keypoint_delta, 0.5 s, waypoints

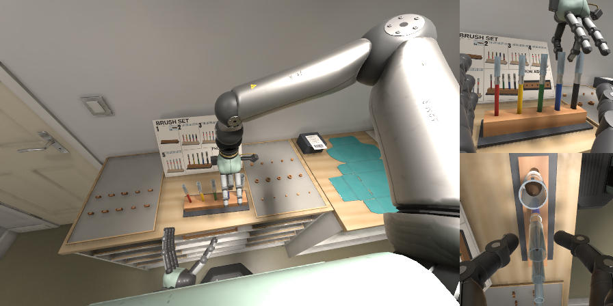R -5 497 313, -1 100 -2, 15 -2 -99, 37, tips 0 -28 145, 23 102 129, 0 26 146, -23 102 129. L -124 538 122, 19 -31 93, 98 0 -20, 126, tips 0 76 145, 23 -74 147, 0 -74 147, -23 -74 147. Base. Head -8 48. Camera 701, 0 74 67, 100 0 0

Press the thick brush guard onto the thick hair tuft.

R492498499499500505500499496t500500500i500500500m500500500r500500500 L500500500t500500500i500499500m500500500r500500500 B500500500
